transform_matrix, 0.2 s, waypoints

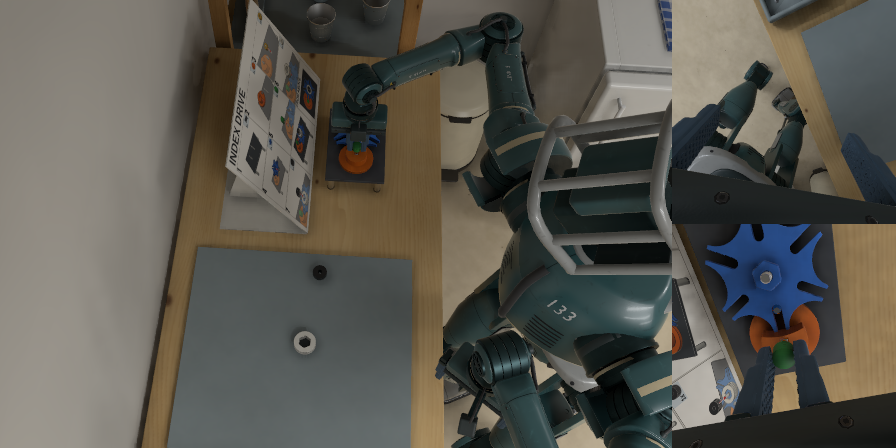R 231 -492 114, 0 0 -100, -92 39 0, 19. L 273 117 289, 0 0 -100, 50 -87 0, 110. Base. Camera 606 316 1460, -18 -42 -89, -94 34 3
right matrix: -0.390 -0.921 -0.002 0.231 -0.921 0.390 0.000 -0.492 0.001 0.002 -1.000 0.114; gripper: 0.019
left matrix: 0.865 0.501 -0.002 0.273 0.501 -0.865 -0.003 0.117 -0.003 0.002 -1.000 0.289; gripper: 0.110
base: 0.000 0.000 0.000

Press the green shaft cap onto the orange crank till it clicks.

right matrix: -0.389 -0.921 -0.001 0.231 -0.921 0.389 0.000 -0.492 0.001 0.001 -1.000 0.112; gripper: 0.009
left matrix: 0.865 0.501 -0.002 0.273 0.501 -0.865 -0.003 0.117 -0.004 0.002 -1.000 0.289
